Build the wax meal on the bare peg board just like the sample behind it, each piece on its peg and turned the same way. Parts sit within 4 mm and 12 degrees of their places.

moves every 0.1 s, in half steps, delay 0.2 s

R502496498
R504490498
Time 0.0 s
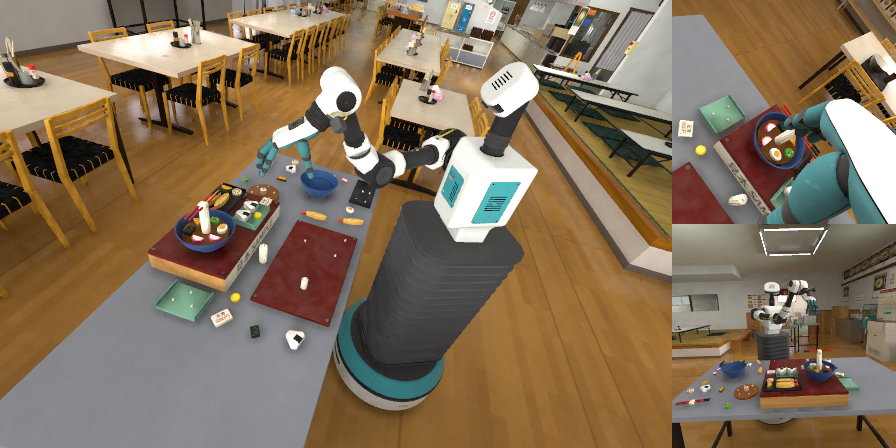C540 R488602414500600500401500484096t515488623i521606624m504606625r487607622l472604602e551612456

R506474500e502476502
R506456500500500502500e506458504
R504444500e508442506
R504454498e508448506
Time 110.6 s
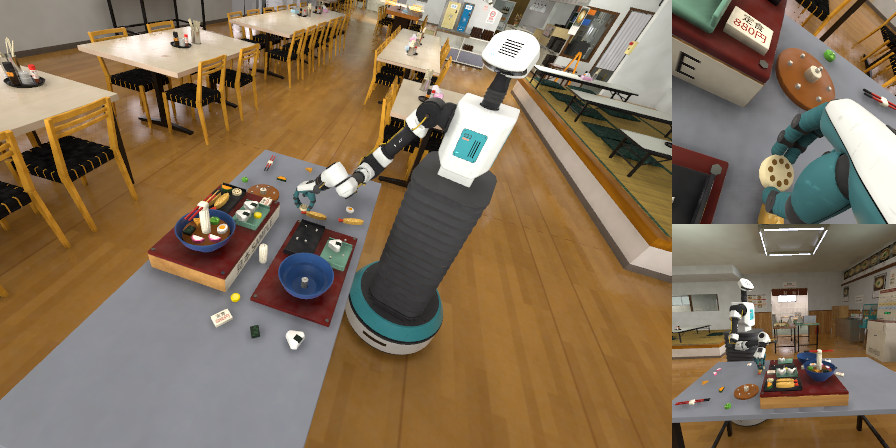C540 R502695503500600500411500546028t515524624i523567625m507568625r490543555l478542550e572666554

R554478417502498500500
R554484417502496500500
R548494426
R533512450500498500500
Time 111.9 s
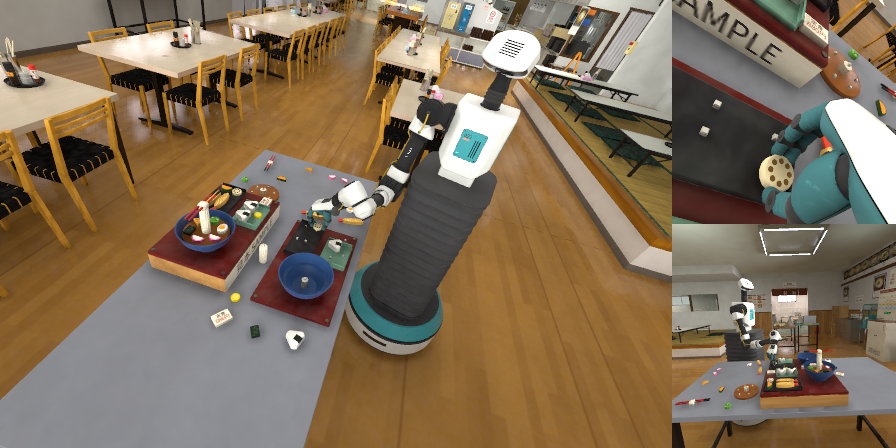C540 R517696478500600501410500543028t515524624i523567625m507568625r490543555l478542550e590671526

R500508500
R500508500
R500510500
R502510500
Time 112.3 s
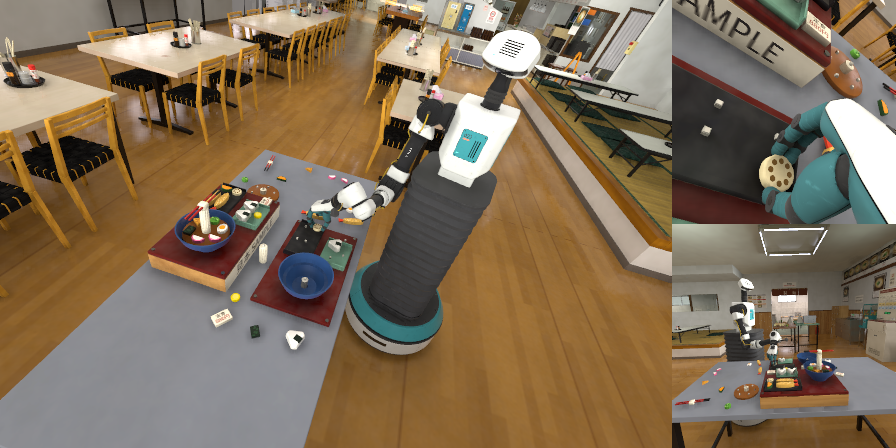C540 R517697478500600501410500543028t515524624i523567625m507568625r490543555l478542550e590671526

R502510500
R504512500
R502496500
hold
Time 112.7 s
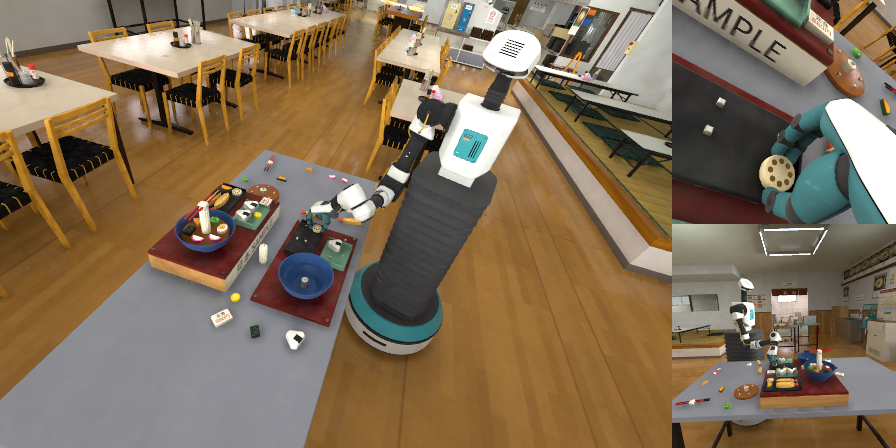C540 R516698478499600501410499543028t515523624i523566625m507567625r490543555l478542550e590671526

hold
hold
hold
hold
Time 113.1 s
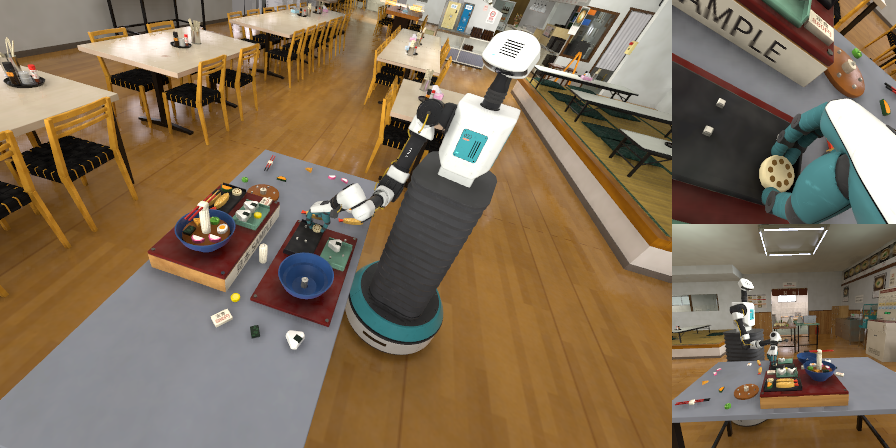C540 R516698478500600501410500543028t515523624i523567625m507567625r490543555l478542550e590671526

R504496500
R504494500
R504492500500494500500
R502492500500480500500
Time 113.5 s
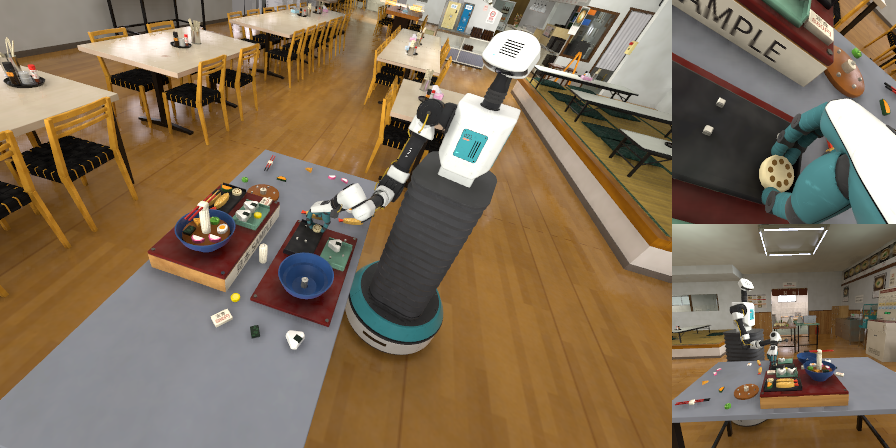C540 R517698478500600501410500543028t515523624i523567625m507567625r490543555l478542550e590671526

R502494502500468500500
R502496502498462500500
R502498502498462500500
R504498500500462500500
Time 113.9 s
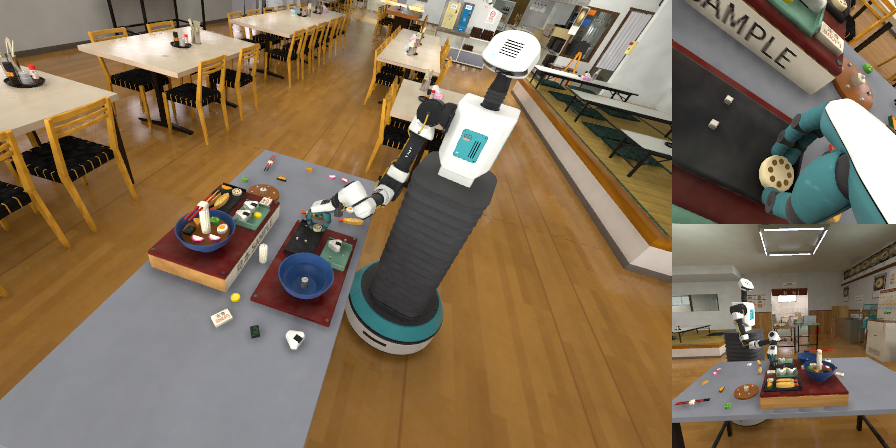C540 R517697478500600501403500526028t515523624i523567625m507567625r490543555l478542550e590672531

R504496500500464500500
R504496500498464500500
R502496502498464502500t503517496i499492498m499492497
R502496502498464502500
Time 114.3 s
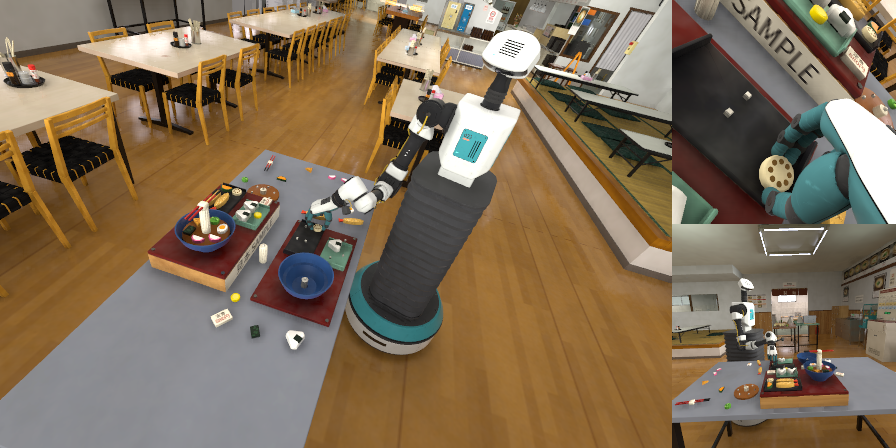C540 R517697478500600500400500500028t515523624i523567625m507567625r490543555l478542550e590673538

R502500500500468500500
R502504500
R502508500
R502510500
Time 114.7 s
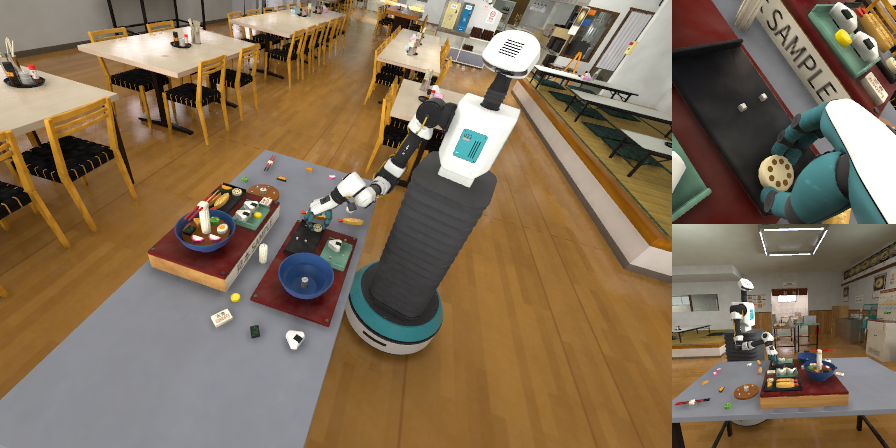C540 R517698479500600500402500480028t516523624i523567625m506567625r490543555l478542550e588673545

R502510500t500517496
R502506500
hold
R502502500
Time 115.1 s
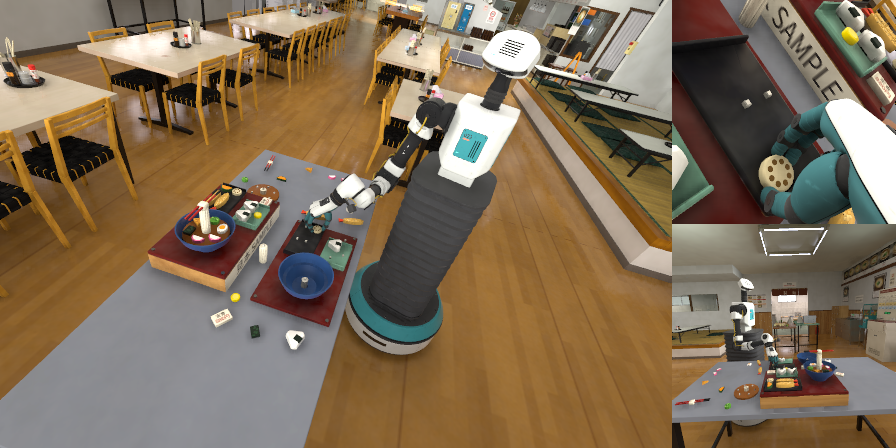C540 R517700478500600500402500480028t516523624i523567625m506567625r490543555l478542550e589673545

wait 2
R504500500500500500500t500511498i500495499m500495499
R504496500t500503500i500499500m500499500
R504492500t500498500i500501500m500501500
R502484500t500496500i499504500m500503500
R502470500t500495500i500505500m500505500
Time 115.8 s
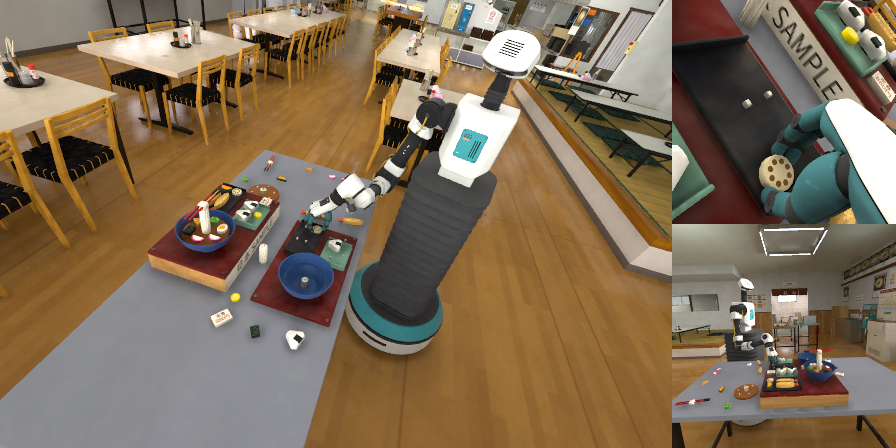C540 R517700479500600500402500480030t515522624i524567625m506568625r490543555l478542550e589673545

R502460500
R502470500t500499500i500503500m500504500r500498504l500499503
Ri500502500
Ri500502500m500502500r500498507l501498506
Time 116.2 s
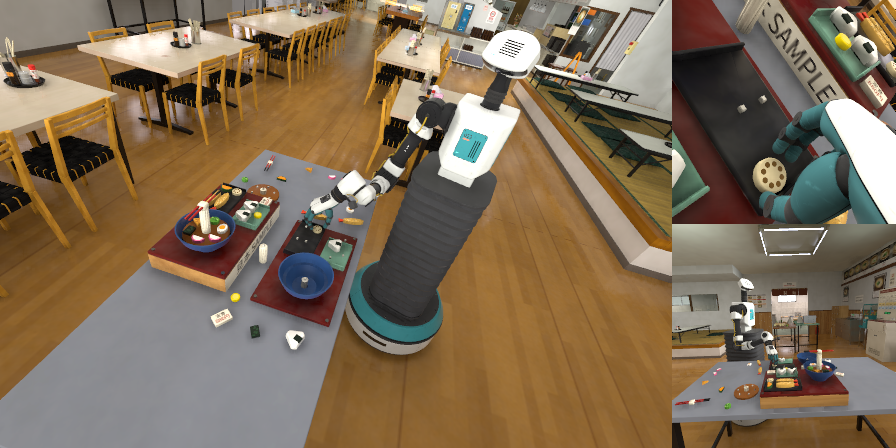C540 R517695479500600500402500480039t515518624i523572625m506572625r490543555l478542550e587673545

Rr500500504l500499503
Rr500500504
R502490500r500500502l501499503
R498478502500502500500r500500502
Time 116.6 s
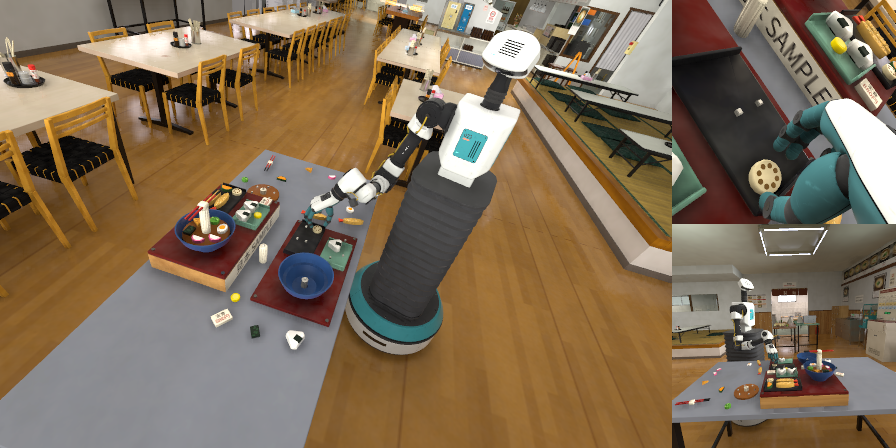C540 R517694479500600500402500480041t515518624i523575625m506575625r490541562l478540556e587672545

R487468513500506500500r500500502
R468464528500514500500l500500502
R447468547500524500500r500499501
R429476560500532500500r500499501
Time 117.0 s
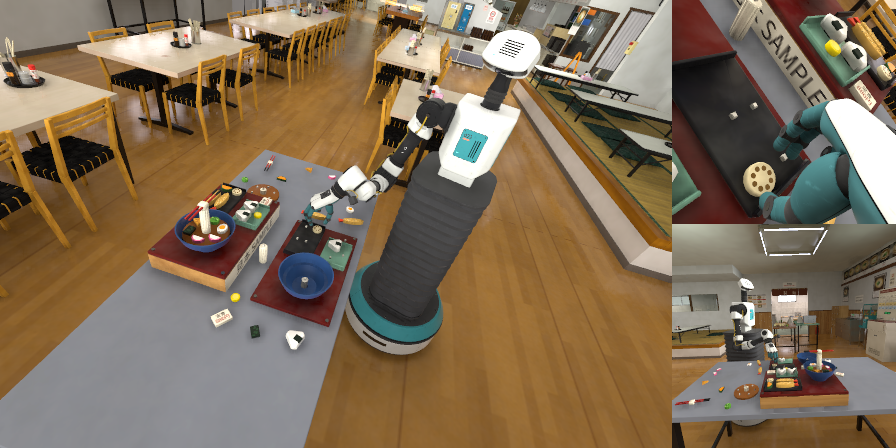C540 R515690480500600500402500483041t515518624i523575625m506575625r490541565l479539559e582671546

R420486572500538500500t500503500i500499500m500499500
R416492576500540500500t500508499i500496500m500496499r500500499l500500499
R416496576500540500500t500503500i500499500m500498500r499500500l500500499
R416498574500540500500t500508499i500496500m500495499r500500498l500501498
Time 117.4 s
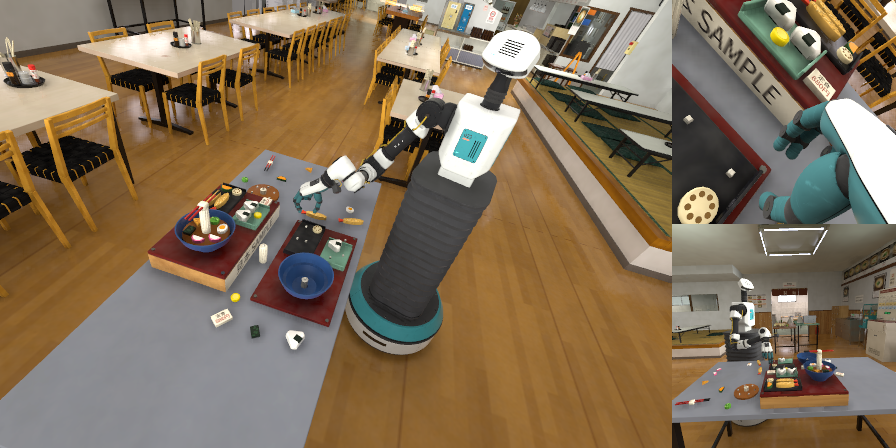C540 R501686493500600499400500505039t515520624i523574625m506574625r490540566l479539560e566662557

R416500574502540502500t500498500i500499500m501500500r500500501l500500501
R416504574502540502500
R416506574500538502500t500496501i500501500m500501501
R414506576500538500500
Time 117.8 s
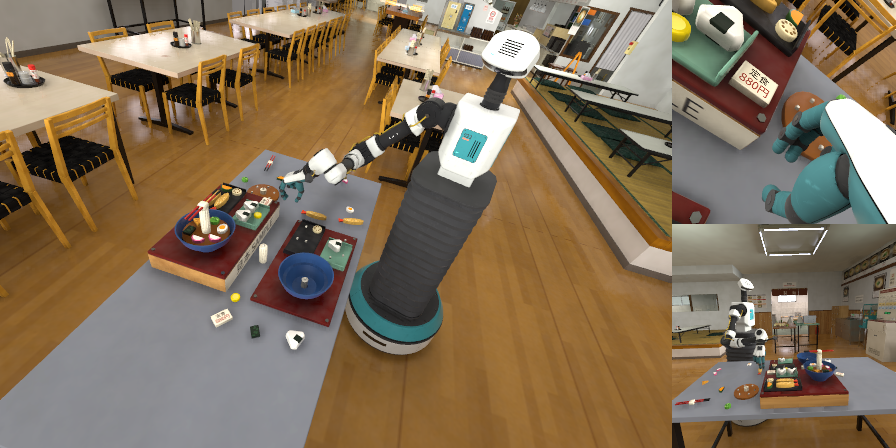C540 R486687506501600499404501530030t515526624i523571625m506571625r490540565l478539558e558654563

R420506572500538500500
R427508564502534502500
R437508555502530502500
R450506545502524502500
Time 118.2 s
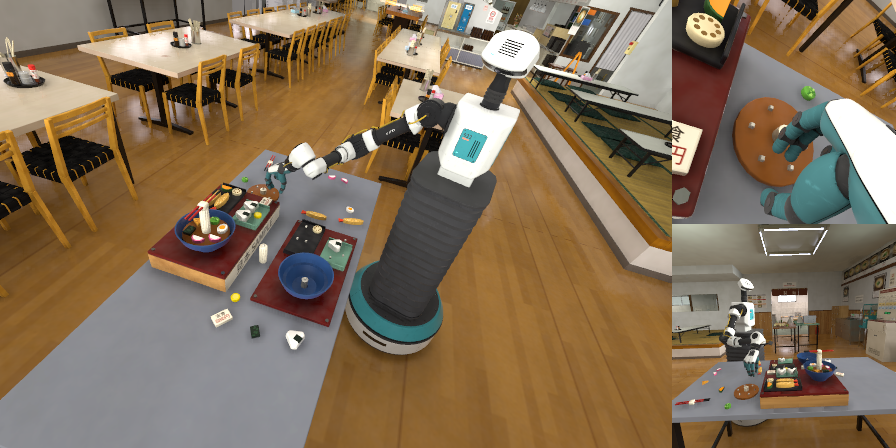C540 R466689523501600499418501557035t515522625i523572625m506572626r490540566l478539560e549647560

R464502534500518500500
R477502523500512500500
R487500513502508502500
hold
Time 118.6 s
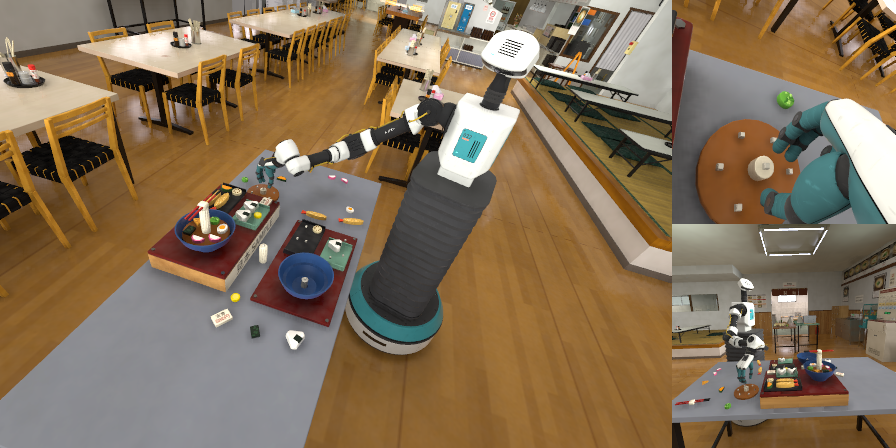C540 R457691531501600499427501568035t515522625i523572625m506572626r490540566l478539560e547645555

hold
hold
hold
hold
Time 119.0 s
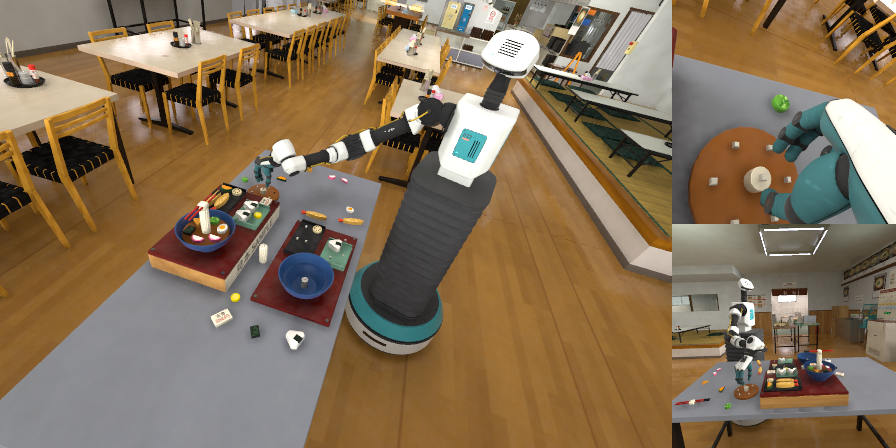C540 R455691533500600500429500571035t515522625i523572625m506572626r490540566l478539560e546645553

R502496500500492500500
R502496500500482500500
R504498502500468500500
R504502502500458500500
R504506502498444500500
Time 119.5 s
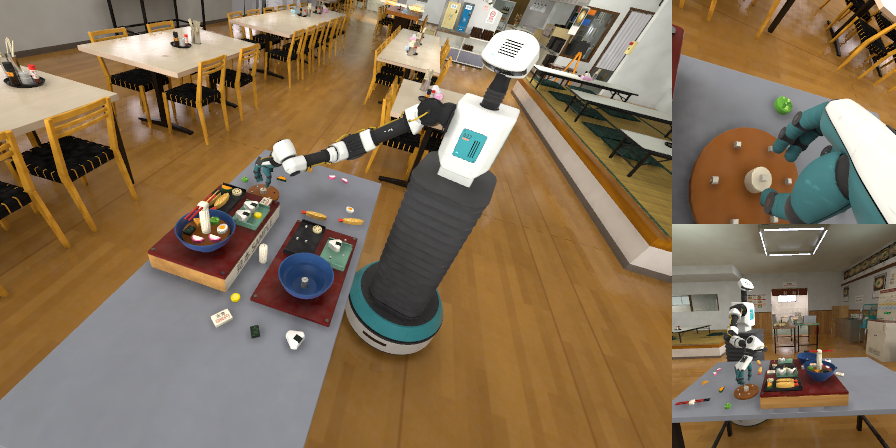C540 R455692533500600500424500565035t515522625i523572625m506572626r490540566l478539560e546644557

R504510500498436500500
R504514500500438500500
R502520500500444500500
R502528500498460500500
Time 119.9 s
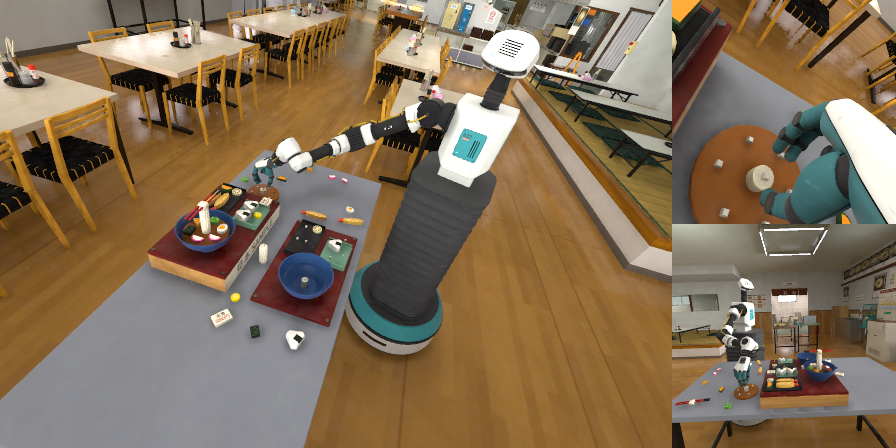C540 R455693533500600500407500536035t515522625i523572625m506572626r490540566l478539560e547641569

R502532500498474500500
R504528500
R504518498t500506500i500495500m500494500
R502506498500500502500
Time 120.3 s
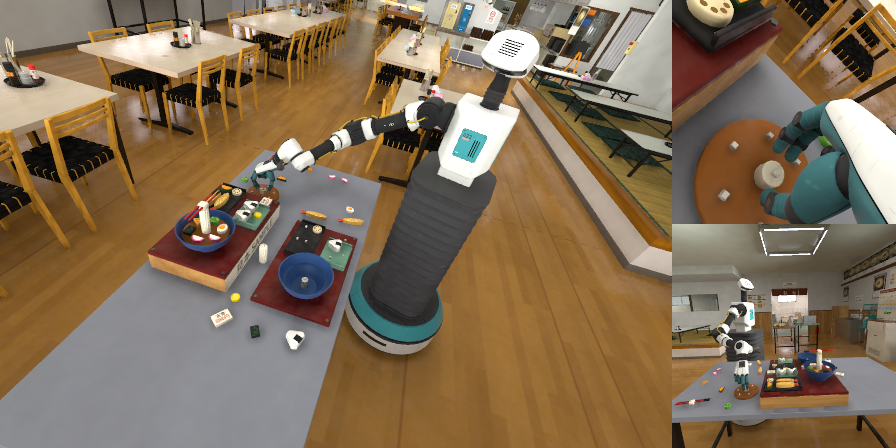C540 R455700533501600500400501506035t515522625i523572625m506572626r490540566l478539560e548639575

Rt500506500i500495500m500494500
R502496500t500505500i500495500m500494500
R502496502500500500500t500505500i500495500m500494500
Rt500500499i500495500m500499499
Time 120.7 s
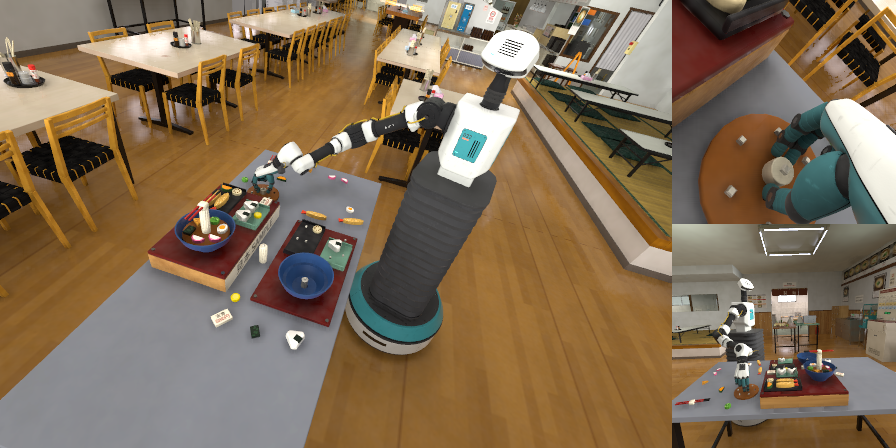C540 R455702533500600500400500505024t515527625i523567625m506566626r490540566l478539560e549640574

Rt500502499i500499500m500497499
R504498500t500511497i500497499m500494497r500500499l501500499
Rt501520495i499494498m500490497r500500497l501500497
Rt502524492i499491496m500488495
Ri498491497r500500497
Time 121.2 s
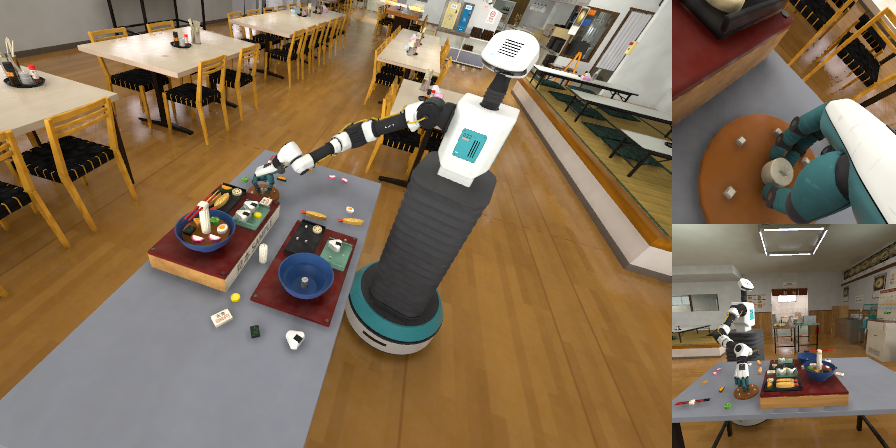C540 R455702533500600500400500505021t515527624i524563626m506564626r490540566l478539560e549640574

Ri498490497r500500497l501501497
R502488498
R502476498r500500497
R502458496m499487495r500500497l500500498
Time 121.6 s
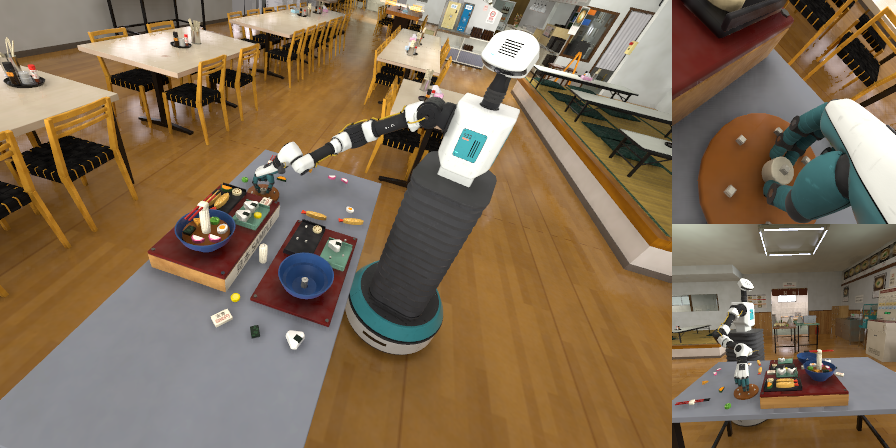C540 R455702533500600500400500505018t516530624i524563625m507564626r490540562l479539557e549640574

R504442494
R509422486r500501497l500500498
R515408475
R522404457
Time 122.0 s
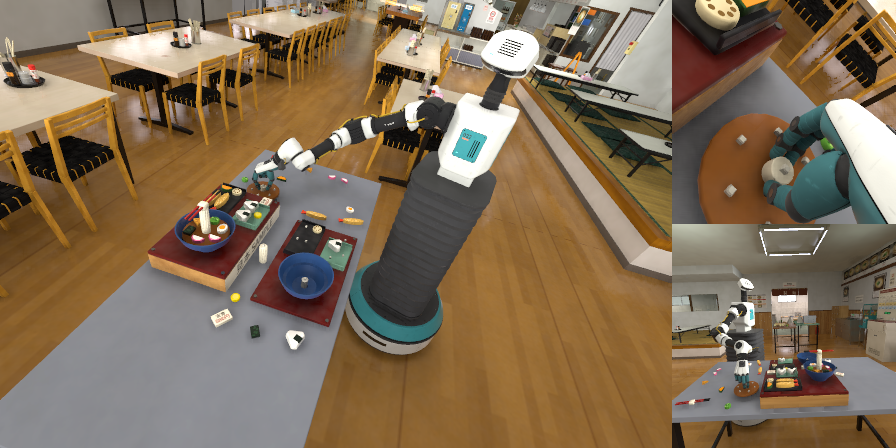C540 R455695532500600500400500505018t516530624i524563625m507564626r490540559l479540553e546632579

R529410443t501521493r500501499l500501499
R534420432
R536430424500498500500
R540446418r499501499l500501499
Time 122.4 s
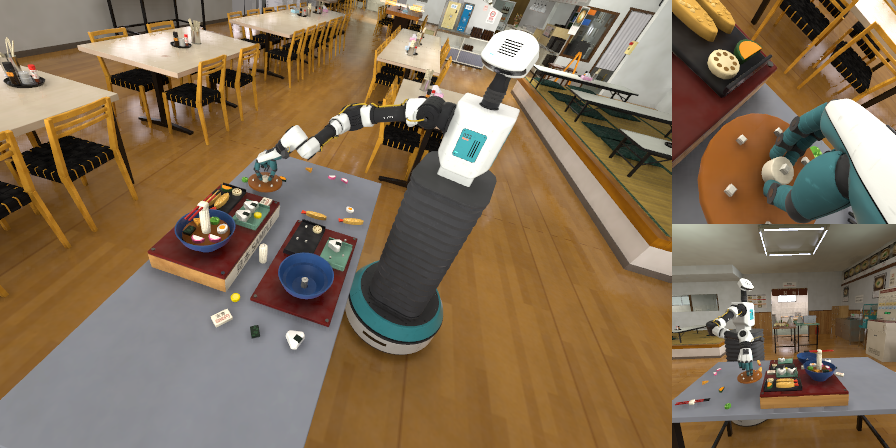C540 R459679525500600500400500505018t516530624i524563625m507564626r490541557l479540552e542623581

R541454412
R545462408
R545468406
R545474406
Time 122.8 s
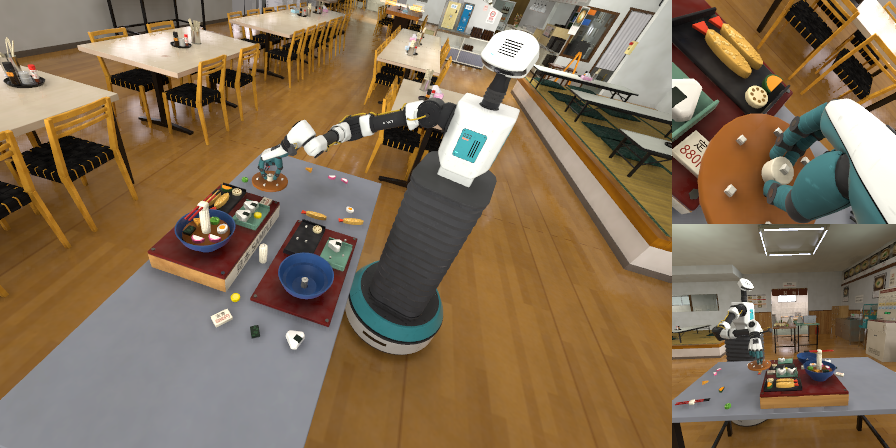C540 R466668509500600500400500504018t516530624i524563625m507564626r490542556l478541551e543635569

R545480404500498500500
R547486404
R547488404
R547492406
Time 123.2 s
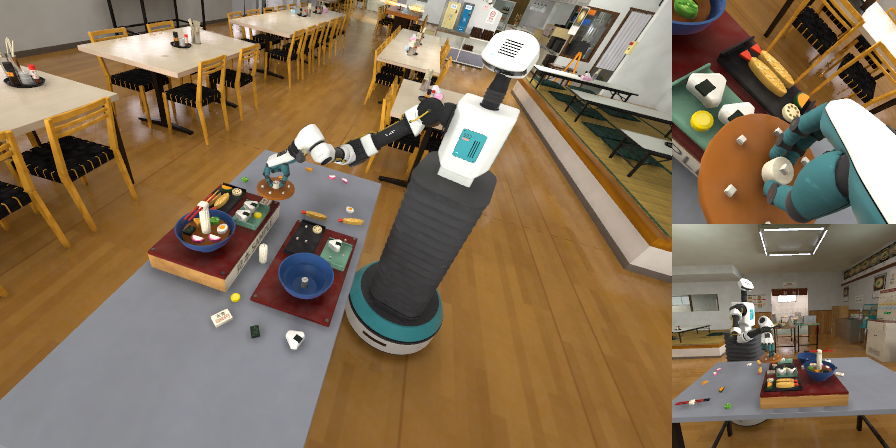C540 R475663487500600500400500504018t516530624i524563625m507564626r490542556l478542551e551650537

R547494404
R545498406
R545500406500498500500
R545504406
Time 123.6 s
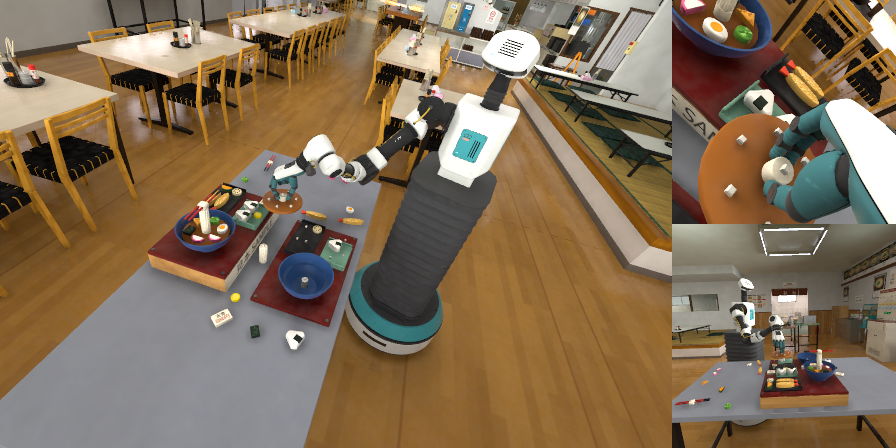C540 R483662470500600500400500503018t516530624i524563625m507564626r490542556l478542551e558653520

R547506406
R547510406
R547512406
R545514406500498502500
